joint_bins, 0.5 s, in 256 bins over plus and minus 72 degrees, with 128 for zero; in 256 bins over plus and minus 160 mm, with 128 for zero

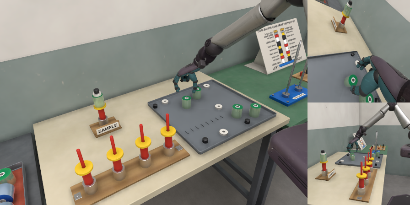R joints -12 40 15 90 29 22 -59, 566 292 107, 0 0 -100, 56 83 0, 59, tips 15 10 124, 24 83 126, 6 83 125, -10 40 66, -22 39 60. Torso joints 630. Base. Camera -308 597 628, 83 -14 -53, -21 -97 -7

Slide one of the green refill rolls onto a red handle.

130 131 130 128 128 125 126 157 128 128 128 128 128 128 128 128 128 128 128 128 128 128 128 128 128 128 128
